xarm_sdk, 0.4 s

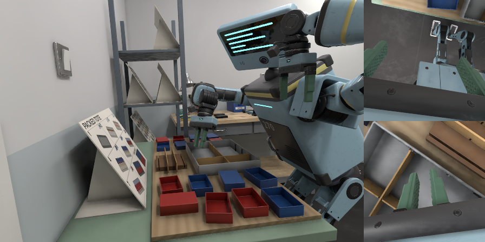R 470 47 96, 28 30 -91, 74 -67 1, 18. L 213 297 295, 0 0 -100, 0 -100 0, 110. Base. Camera 610 909 344, -8 -98 -16, -99 9 -5
right.set_servo_cartesian([470.2, 46.6, 95.9, 179.6, -24.4, 48.2])
right.set_gripper_position(141)
left.set_servo_cartesian([212.6, 297.3, 295.3, 180.0, 0.0, 0.0])
left.set_gripper_position(850)
base.move(0.0, 0.0, 0.0)

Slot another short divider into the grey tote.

right.set_servo_cartesian([508.8, 29.1, 96.5, 179.6, -24.7, 64.1])
left.set_servo_cartesian([212.7, 297.3, 295.1, 180.0, 0.0, 0.0])
base.move(0.1, 0.2, 0.0)
